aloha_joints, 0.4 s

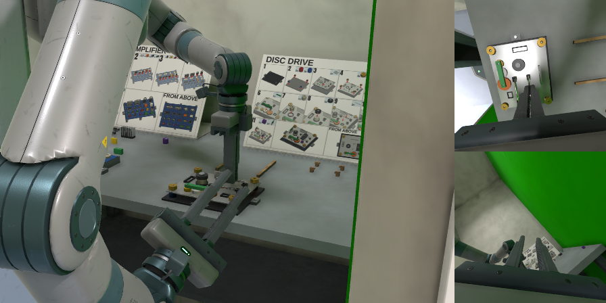R joints -39 37 -36 99 23 74 -148, 221 -216 169, 81 36 46, 59 -43 -69, 30. L joints 53 31 -96 118 50 -84 37, 395 99 47, 0 0 -100, 81 59 -1, 4. Torso joints 929. Base. Camera -197 -957 512, 46 83 -31, 88 -48 1
[0.924, 0.545, -1.674, 2.064, 0.874, -1.464, 0.646, 0.03, -0.687, 0.642, -0.631, 1.726, 0.408, 1.295, -2.589, 0.24, 0.929, 0.000, 0.000, 0.000]

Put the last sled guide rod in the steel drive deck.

[0.926, 0.541, -1.695, 2.046, 0.867, -1.441, 0.647, 0.00, -0.688, 0.643, -0.631, 1.729, 0.408, 1.294, -2.590, 0.24, 0.929, 0.000, 0.000, 0.000]
